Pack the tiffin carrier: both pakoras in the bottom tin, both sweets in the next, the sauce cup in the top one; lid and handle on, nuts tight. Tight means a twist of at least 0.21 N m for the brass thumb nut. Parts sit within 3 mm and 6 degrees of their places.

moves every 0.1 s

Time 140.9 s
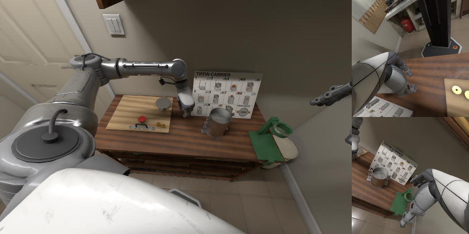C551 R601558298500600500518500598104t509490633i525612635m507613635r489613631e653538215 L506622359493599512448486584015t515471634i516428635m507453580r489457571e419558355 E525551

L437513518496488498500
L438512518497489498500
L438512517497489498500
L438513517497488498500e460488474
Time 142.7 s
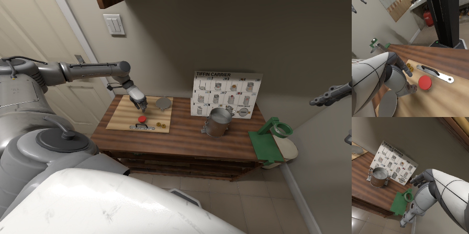C551 R601558298500600500518500598104t509490633i525612635m507613635r489613631e654538215 L445635377500600500419500558015t515471634i516428635m507453580r489457571e380550329 E525551

L502499498
hold
hold
hold
L498507495500499500500t500503500i500496500
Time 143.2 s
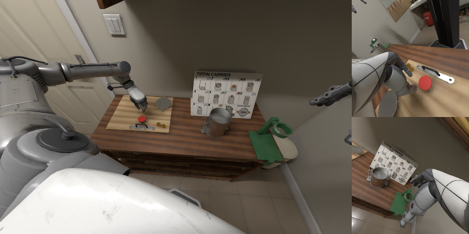C551 R601558298500600500518500598104t509490633i525612635m507613635r489613631e654538215 L445635376500600500419500558015t515471634i516428635m507453580r489457571e380550330 E525551

L497515491t499506500i500493500
L497522489t499509500i500490500e500506500
L497526489t498511500i499489500
L497526492500500500500t498511500i500489500
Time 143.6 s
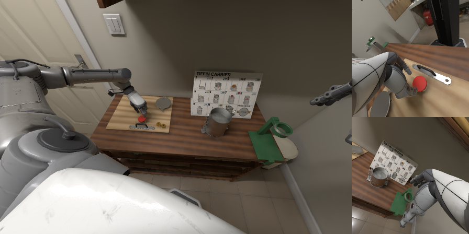C551 R601558298500600500518500598104t509490633i525612635m507613635r489613631e654538215 L444643373500600500418500557029t514480634i516418635m507453580r489457571e380552329 E525551

L498524495t498510500i500490500
L500520498i500494500
L500516498
L500508499
